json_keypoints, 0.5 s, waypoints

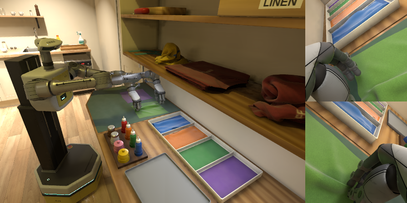R 654 53 26, 0 0 -100, 54 -84 0, 0, tips 18 45 133, 26 60 135, 7 58 134, -11 47 60. L 826 155 47, 0 0 -100, -55 84 0, 52, tips 13 -17 134, 25 -85 135, 7 -85 136, -11 -44 71. Base. Camera 796 -1111 699, -2 89 -46, 100 3 2
{"right": {"points": [653.8, 53.0, 145.6, 648.3, 61.0, 25.6, 659.0, 44.1, 25.7], "thumb": [17.7, 44.8, 133.2], "index": [25.7, 59.5, 135.2], "middle": [7.2, 58.0, 134.0], "ring": [-10.7, 46.6, 60.0]}, "left": {"points": [826.2, 154.8, 166.8, 806.0, 184.7, 46.8, 845.7, 124.4, 46.8], "thumb": [13.0, -16.9, 134.4], "index": [25.3, -85.2, 135.5], "middle": [6.8, -85.3, 135.7], "ring": [-10.6, -43.6, 71.1]}, "base": [0.0, 0.0, 0.000]}

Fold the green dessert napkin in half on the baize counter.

{"right": {"points": [653.8, 53.1, 145.5, 648.4, 61.1, 25.5, 659.1, 44.2, 25.6], "thumb": [18.6, 58.4, 128.1], "index": [24.0, 51.6, 132.2], "middle": [6.3, 53.0, 131.8], "ring": [-10.6, 45.7, 60.4]}, "left": {"points": [819.4, 159.0, 148.1, 796.3, 196.0, 28.1, 844.0, 123.4, 28.0], "thumb": [11.6, -9.3, 134.3], "index": [25.3, -92.7, 135.5], "middle": [6.8, -91.9, 135.6], "ring": [-10.6, -44.0, 70.5]}, "base": [0.0, 0.1, 0.000]}
